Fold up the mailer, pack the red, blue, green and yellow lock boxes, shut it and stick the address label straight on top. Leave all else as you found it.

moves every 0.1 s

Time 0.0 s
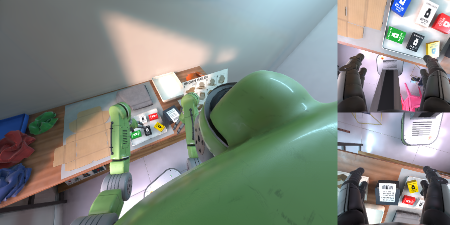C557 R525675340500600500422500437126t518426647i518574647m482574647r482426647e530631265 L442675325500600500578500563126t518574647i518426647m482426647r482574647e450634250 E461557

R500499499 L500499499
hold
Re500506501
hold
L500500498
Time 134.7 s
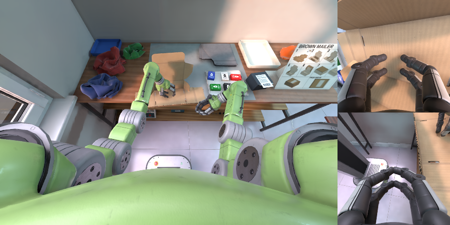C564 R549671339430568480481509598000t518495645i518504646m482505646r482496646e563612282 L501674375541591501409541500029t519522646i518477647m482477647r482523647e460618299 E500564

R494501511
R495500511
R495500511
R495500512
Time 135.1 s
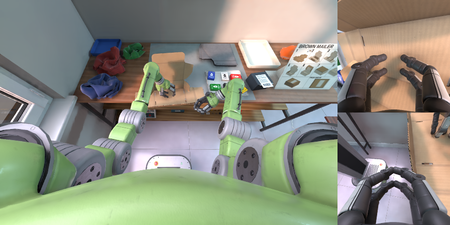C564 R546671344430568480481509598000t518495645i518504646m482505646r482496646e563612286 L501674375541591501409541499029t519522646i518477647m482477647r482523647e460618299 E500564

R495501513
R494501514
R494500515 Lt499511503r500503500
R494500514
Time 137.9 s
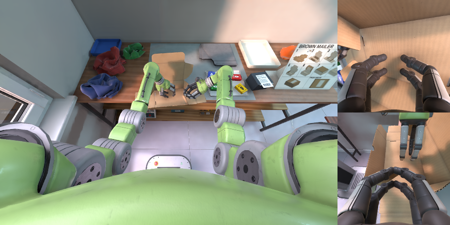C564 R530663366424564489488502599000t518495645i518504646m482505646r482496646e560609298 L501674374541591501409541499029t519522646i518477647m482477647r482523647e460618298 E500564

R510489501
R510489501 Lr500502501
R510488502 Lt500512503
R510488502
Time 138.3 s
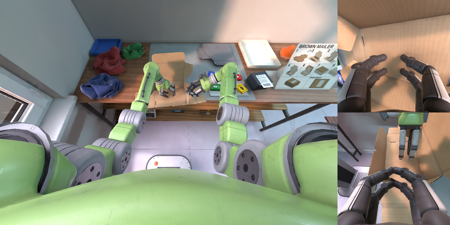C564 R535658367424564490488502599000t518495645i518504646m482505646r482496646e562606299 L501674375541591501409541500028t519521646i518477647m482477647r482523647e460618298 E500564

R506493500
R502497500
hold
Rr500545461
R501500499
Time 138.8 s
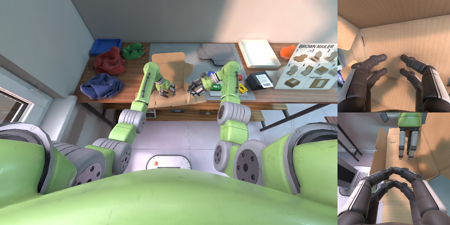C564 R536656367424564489488502599000t518495645i518504646m482505646r482496646e563604300 L501674375541591501409541500029t519521646i518477647m482477647r482523647e460618298 E500564

R511498497 Lt499512503
R523495494
R530494493
R530495493501500500500 Lt499512502
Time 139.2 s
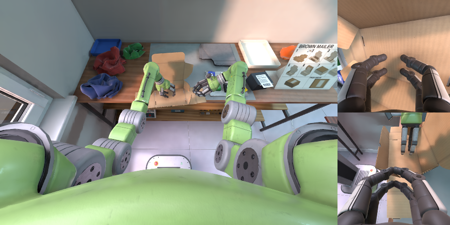C564 R545655365424564490488502599000t518495645i518504646m482505646r482496646e566602299 L501674374541591501409541500029t518522646i518477647m482477647r482523647e460618298 E500564

R521498495506497499500t500525484i500463473m500462472r500537472 Lt500512502
R511502495511494498500t500511495i500483491m500482490r500517490
R505504495514492497500t500495500i500504500m500504499r500496499
R503505495515492496500t500496501i500504501m500504500r500496500
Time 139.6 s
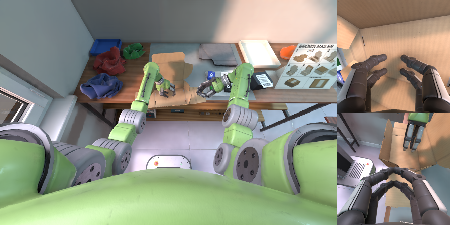C564 R550655363427568494480486597000t518493646i518506646m482506646r482494646e568604296 L501674374541591501409541499029t518522646i518477647m482477647r482522647e460618298 E500564

R503505496515492496500t500493500i500508500m500508500r500492500
R504505496515492497500t500497501i500505501m500504501r500496501
R505505496515492497500t500494500i500507500m500506500r500493500
R505506496515492497500t500497500i500503500m500503500r500497500
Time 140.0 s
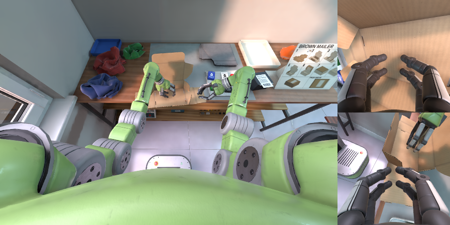C564 R552658361430572502468467589010t518487646i518513646m482512646r482487646e566610290 L501674374541591501409541499029t518522646i518477647m482477647r482522647e460618298 E500564

R505505496515492497500t500495500i500505500m500505500r500495500 Lr500503501
R504505496515492497500t500498500i500503500m500503500r500497500
R504505495515492497500t500496500i500505500m500505500r500495500 Lt500511504
R504506495514492497500t500498500i500503500m500503500r500497500
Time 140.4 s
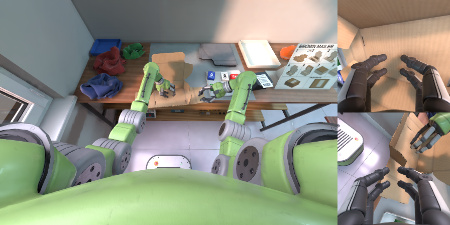C564 R554660360433574510456450575018t518483646i518517646m482517646r482483646e565615284 L501674375541591501409541499029t518522646i518477647m482477647r482522647e460618298 E500564

R505505495514492497500t500496500i500504500m500504500r500496500
R505505496515492497500 Lr500504500
R504506496515492497500t500496500i500504500m500504500r500496500
R504506496515492497500
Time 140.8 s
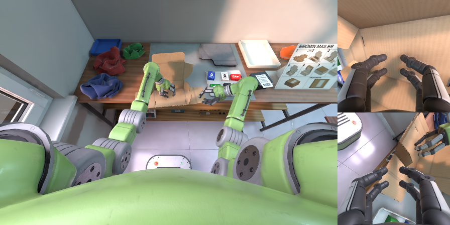C564 R556662358434573518446438557026t518479646i518521646m482521646r482479646e563620279 L501674375541591501409541500029t518522646i518477647m482477647r482524646e460618299 E500564

R505505496515492497500t500496500i500504500m500504500r500496500 Lr500503501
R505506495515492497500 Lt500512503
R505506496515492496500t500496500i500504500m500504500r500496500
R504506495514494497500t500498500 Lr500502501
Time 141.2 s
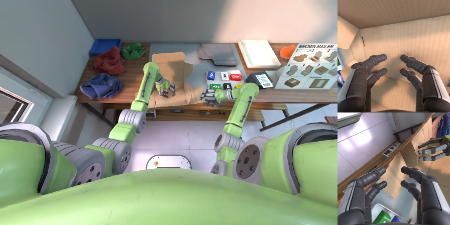C564 R559664357436572526437431535034t518475646i518525646m482525646r482475646e562624274 L501674375541591501409541500029t518522646i518477647m482477647r482524646e460618299 E500564

R500511495510502498500t500498500i500503500m500503500r500497500e497505492 Le500508497
R495518494504512499500t500498500i500503500m500503500r500497500
R493521492501517499500
R493521492500518500500
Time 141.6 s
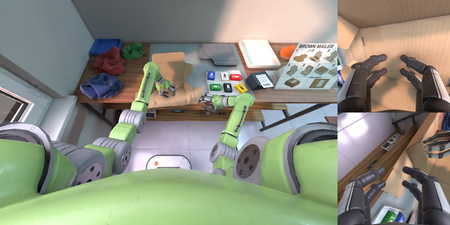C564 R557671354442571540442429541039t518473646i518528647m482528646r482472646e557628264 L501674375541591501409541499029t518522646i518477647m482477647r482524646e460619299 E500564

R495517495500512500500 Lr500501501
R498513498
R500509500
R500509500
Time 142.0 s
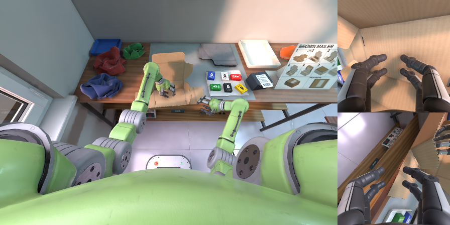C564 R557677354445571544445429545040t518473646i518528647m482528647r482472646e554630259 L501674375541591501409541499029t518522646i518477647m482477647r482523647e460619299 E500564

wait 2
R500500500
hold
R499500500t500501500i500498500m500498500r500502500
R491500500500497500500t500505499i500492498m500492498r500508498
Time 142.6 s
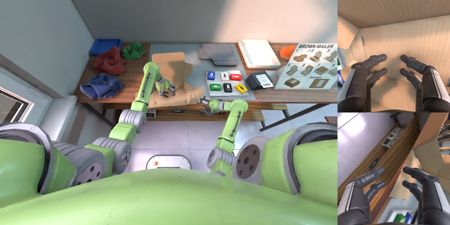C564 R557678354445571544445429545040t518473646i518528647m482528647r482472646e554631259 L501674375541591501409541499029t518522646i518477647m482477647r482523647e460619299 E500564

R482501499500494500500t500501500i500499500m500499500r500501500
R477502499500492500500t500504499i500494499m500495499r500505499 Lr500501501
R476502499500492500500t500514496i500481494m500481494r500519494
R482501503500493500500t500502500i500497500m500497500r500503500
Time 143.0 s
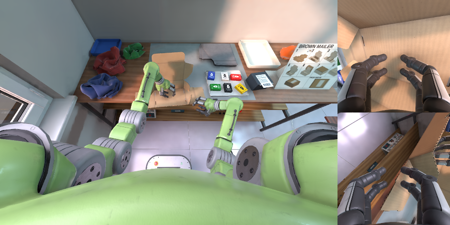C564 R549678353442571540441429540031t518476646i518523646m482523646r482476646e553631259 L501674375541591501409541499029t518522646i518477647m482477647r482523647e460619299 E500564

R488500508500495501500t500510498i500486496m500485496r500515496
R491499511500496501500t500492503i500511504m500511504r500489504
R492499510500497500500
R494499506r500488503 Lr500502501
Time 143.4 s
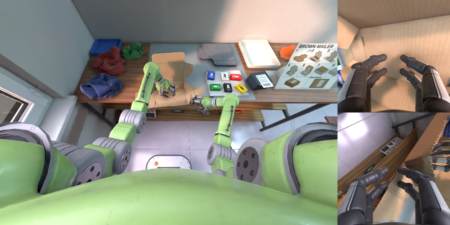C564 R543678357438571535439429535024t518479646i518519646m482519646r482481646e554630264 L501674375541591501409541499029t518522646i518477647m482477647r482523647e460619299 E500564

R497500502500499500500m500505501r500495501 Lt500512502
R500500500i500502500
hold
Lt500512503
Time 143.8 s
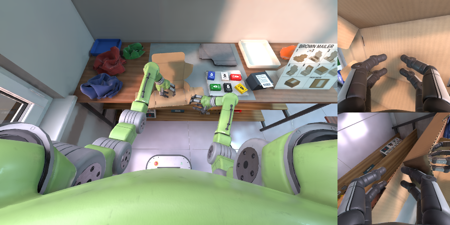C564 R543678357438571534438429535032t518476647i518524647m482524647r482476647e555630264 L501674375541591501409541499029t518522645i518477647m482477647r482522647e460619299 E500564

R500497500
R500494500 Lr500503501
R500492500
R500493500
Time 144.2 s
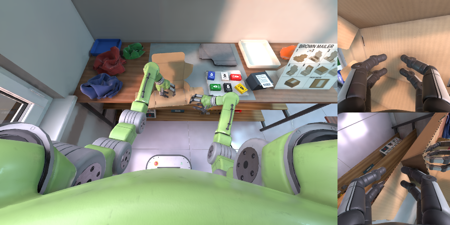C564 R543676357438571534438429535032t518476647i518524647m482524647r482476647e555630264 L501674375541591501409541499029t518522645i518477647m482477647r482522647e460619299 E500564

R502493500501498502500 Lt500512504
R504492500502495503500
R505491500502493504500 Lr500504501
R504491500502493504500
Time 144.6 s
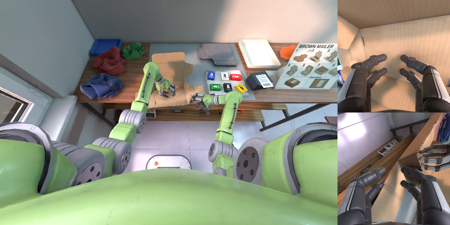C564 R544673357434568532439426530032t518476647i518524647m482524647r482475647e556629267 L501674375541591501409541499029t518522646i518477647m482477647r482522647e460619299 E500564

R503494500502495503500r500502499
Rr500503499
hold
Rr500504499
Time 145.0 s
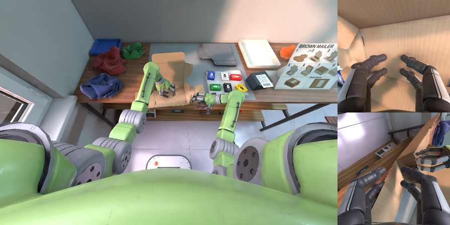C564 R545672357430565530440424526032t518476647i518524647m482524647r482474647e557628268 L501674375541591501409541499029t518522646i518477647m482477647r482523647e460619299 E500564

R500499500500499500500t500501500r500505499
R503498500500494501500r500506498
R506498500500489503500i500499500m500498500r500504499
R507497500500486504500m500499500r500504499
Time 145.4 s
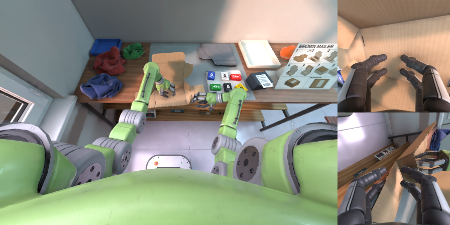C564 R546671357426563522440422519031t518477647i518524647m482523647r482475647e560627272 L501674375541591501409541499029t518522646i518477647m482477647r482523647e460619299 E500564

R508497500501485504500t500501500r500502500 Lr500504501
R508496500501485504500r500504499
R508496501500485504500m500499500r500502499
R507496501500485504500i500499500m500499500r500505499 Lt500511504
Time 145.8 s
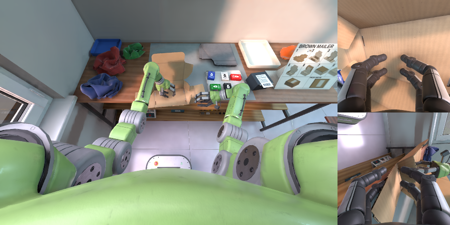C564 R550670357419558506443418506030t518478647i518523647m482522647r482475647e566622284 L501674375541591501409541499029t518522646i518477647m482477647r482523647e460619299 E500564

R507496501501485504500t500501500r500503499
R507497500501486504500r500505499
R507496501501486503500r500505499 Lr500504500
R504497505500491502500r500506499
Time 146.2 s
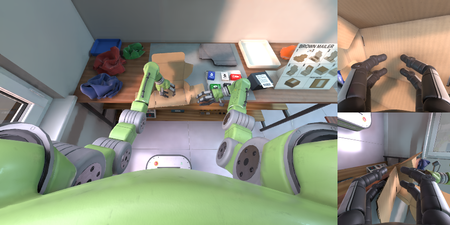C564 R552668357416553490448415494028t518479647i518522647m482522647r482475647e572615296 L501674374541591501409541499028t519521647i518477647m482477647r482524647e460619299 E500564

R501498511t500499500r500506499 Lt500512503
R498499513r500506499
R497499514501501499500
R497500514r500505499 Lr500502501
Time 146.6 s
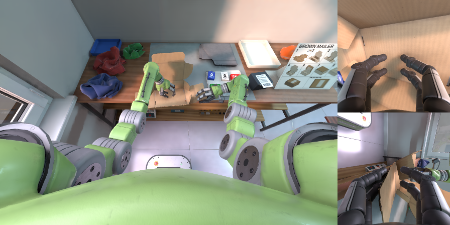C564 R552668362416553489448415494029t518478647i518522647m482522647r482478647e574612302 L501674374541591501409541500029t519522647i518477647m482477647r482524646e460619298 E500564

R498500513 Lt499512502
R499499508500501500500
Lr500501501
hold
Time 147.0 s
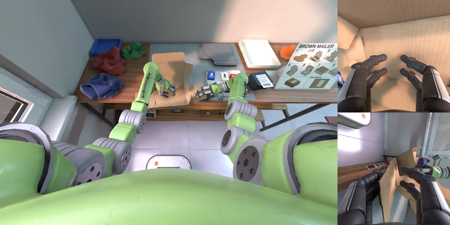C564 R552668365415552490448415494029t518478647i518522647m482522647r482479647e574610305 L501674374541591501409541499029t518522646i518477647m482477647r482524646e460619298 E500564

hold
R499501501501500494500t500501500i500499500m500499500r500503499
R498503502501501488500t500502500i500498500m500498500r500502500 Lt500512503
R497503502502501485500t500508498i500489497m500489497r500511497
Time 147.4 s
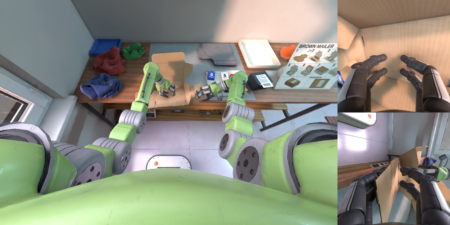C564 R552669365420559491441419494027t518478647i518522647m482521647r482479647e572612303 L501674374541591501409541499029t518522646i518477647m482477647r482523646e460619298 E500564

R497502501502501485500t500516494i500478491m500477491r500523491
R497502501502501486500t500523489i500468483m500467483r500534482 Lr500502502
R496502502501501486500t500514493i500480490m500480489r500523488
R497502501501500486500t500506498i500492498m500491497r500514495
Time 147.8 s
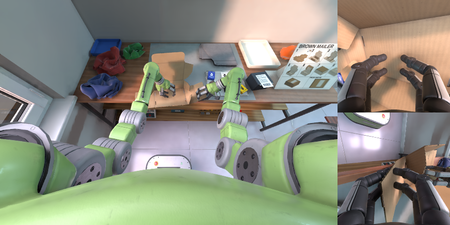C564 R551671366436577494424436493000t518491642i518505640m482505641r482492642e566616298 L501674375541591501409541499029t518522646i518477647m482477647r482523647e460619298 E500564

R497501501501500485500t500503500i500497500m500495499r500508498 Lt500511504
R496501500502500485500t500501500i500499500m500498500r500503499
R495500500502500485500t500501499i500500499m500500499r500501499
R495501500501500485500
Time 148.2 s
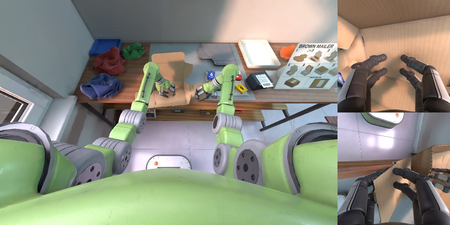C564 R551671366454589496412454491001t518488644i518505641m482506641r482489644e561618295 L501674375541591501409541499029t518522646i518477647m482477647r482522647e460619299 E500564

R496502500501500485500t500503498i500499499m500499499
R496502500501499485500 Lr500503500
R496501500501499485500r500504498
R496501500501500485500t500495503i500510506m500509505r500497502
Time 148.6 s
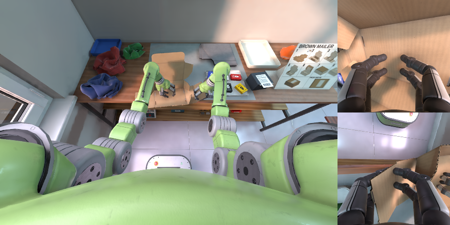C564 R550671366474597498404474490002t518488643i518506640m482506641r482488644e556619292 L501674375541591501409541499029t518522646i518477647m482477647r482523647e460619299 E500564

R496501500501500485500t500499502i500504504m500502503r500504500 Lt501511503r500503500
R496500500501500485500t500506498i500494499m500493498r500512496
R496500499501500485500t500498502i500505503m500506503r500496502
R496501499501500484500t500496502i500507503m500508503 Lt500512503
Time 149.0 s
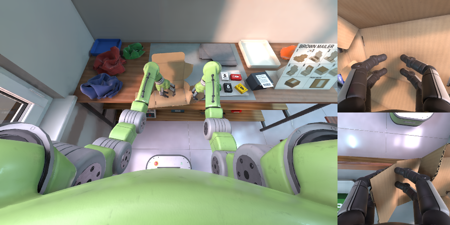C564 R550671366495600500401495490007t518487645i518510645m482511645r482488645e551621290 L501674375541591501409541500028t519521646i518477647m482477647r482523646e460619299 E500564

R496501499501500484500m500510504r500492503 Lr500503501
R496501499501500485500i500507502m500505502r500495502
R496501499501500486500i500506502
R497501499500500491500
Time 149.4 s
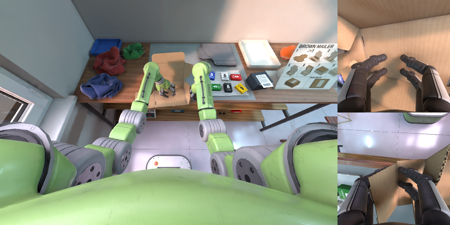C564 R549671366515599502402515491018t518483647i518517647m482517647r482481648e546622290 L501674375541591501409541500029t519522646i518477647m482477647r482523647e460619299 E500564

R499501499500499496500i500503501r500501499
R500502499m500501500r500502499
Rt500501500
Ri500501500r500502499 Lt500512502
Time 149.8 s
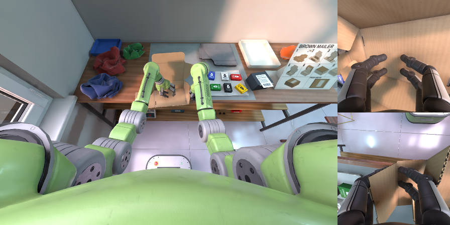C564 R549671366516599502402517490019t518483647i518518647m482517647r482482647e545622289 L501674375541591501409541500029t519522646i518477647m482477647r482523647e460619298 E500564

Rm500499499r500503499 Lr500502501
R499501499500500496500
R498500499501500491500t500501499 Lt500512503
R497500499501500488500t500504499i500496499m500497499r500503499
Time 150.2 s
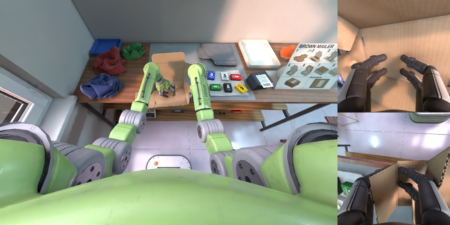C564 R549671366524597503403524490018t518484647i518518647m482516646r482484646e544622289 L501674374541591501409541499029t519522645i518477647m482477647r482523646e460619298 E500564

R496500499501501487500t500508497i500489496m500490497r500509497
R496500499501500486500t500513495i500481492m500482493r500517493
R496499499502500486500t500516492i500477489m500478489r500522489e489506500 Le499502498
R497499499502500486500t500511495i500488495m500484492r500515493
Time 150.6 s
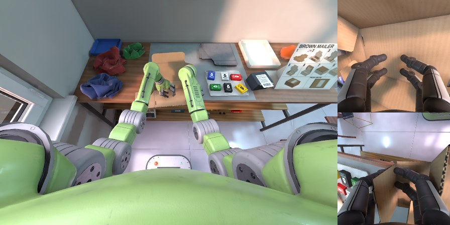C564 R548671366542591504410542491000t518492644i518507643m482508643r482492643e540623289 L501673374542591501409542499029t519522645i518477647m482477647r482523646e460618298 E500564

R498499499502500486500t500505498i500495499m500491496r500508497
R499500500501500489500t500502500i500498500m500494498r500504499
R500500500t500501500i500500501m500497499r500502500 Lt500513504
Rt500499500i500503502m500499500r500499500 Lr500504502
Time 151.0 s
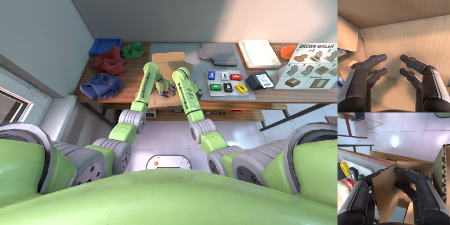C564 R547670366552585505415552491002t518490645i518508644m482509644r482490645e537624289 L501673374542591501409542499028t519521646i518477647m482477647r482523646e460618298 E500564

Rt500499500i500505502m500501500r500498500
Rt500498500i500506502m500502500r500497500
Rt500498501i500506502m500502501r500497501
Rt500501500i500505502m500499500r500499500
